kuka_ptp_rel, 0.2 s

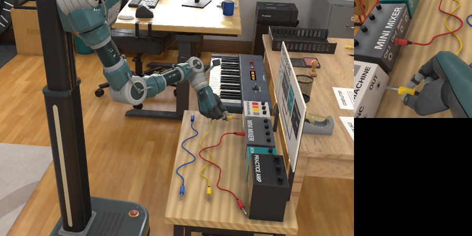R joints 20 -7 -58 73 -32 -94 162, 503 97 42, 66 19 -73, 5 -98 -21, 2, tips 18 35 124, 16 58 125, 7 45 64, -10 43 57, -22 42 51. Torso joints 786. Base. Camera 553 -1352 832, -14 86 -49, 98 17 2

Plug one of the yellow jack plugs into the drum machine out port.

PTP_REL {A1 1.07, A2 0.19, A3 -0.87, A4 -0.78, A5 1.33, A6 -0.02, A7 0.78}
GRIP(0.0)
